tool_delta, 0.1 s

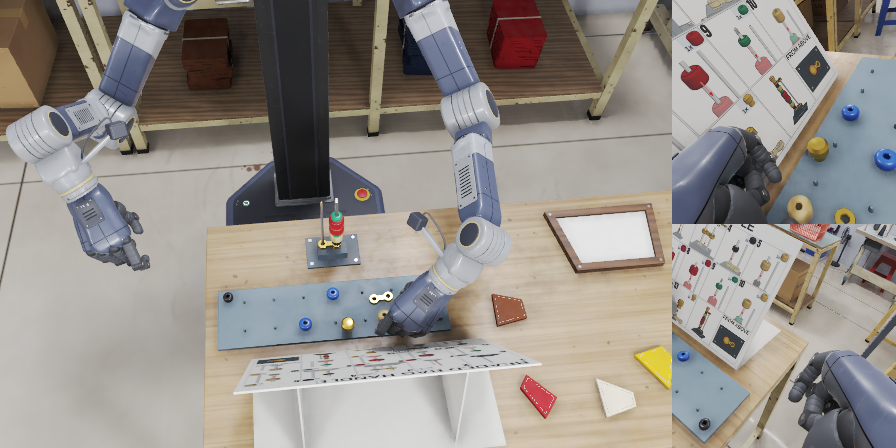R -311 897 548, 32 94 12, 35 0 -94, 28, tips 16 17 107, 16 76 108, 6 44 74, -10 40 66, -22 39 59. L 97 1062 505, -32 92 22, 57 0 82, 20, tips 17 -22 106, 17 -71 108, 6 -43 75, -10 -40 66, -21 -39 60. Base. Camera 1101, 0 83 55, 100 0 0

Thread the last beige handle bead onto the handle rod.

R500500500t500500500i500501500m500500500r500500500l500500500 L501500506500500500501t500501500i500500500m500500499r500500500l500500500 B500500500
